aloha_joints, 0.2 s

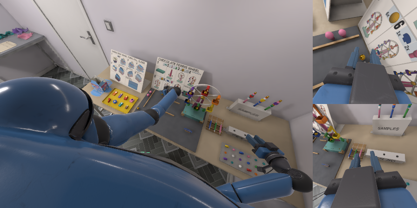R joints 47 -1 120 51 -88 -53, 480 -393 218, 80 28 -53, 33 -94 0, 33. L joints -10 34 49 -47 -70 81, 700 259 65, 38 63 -68, 86 -52 0, 36. Torso joints 710. Base. Camera 94 30 823, 49 24 -84, 44 -90 0
[-0.180, 0.592, 0.852, -0.820, -1.218, 1.412, 0.38, 0.825, -0.011, 2.102, 0.893, -1.544, -0.925, 0.35, 0.710, 0.000, 0.000, 0.000]

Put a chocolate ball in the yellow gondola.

[-0.182, 0.607, 0.776, -0.837, -1.179, 1.462, 0.38, 0.824, -0.011, 2.102, 0.893, -1.544, -0.925, 0.35, 0.710, 0.000, 0.000, 0.000]
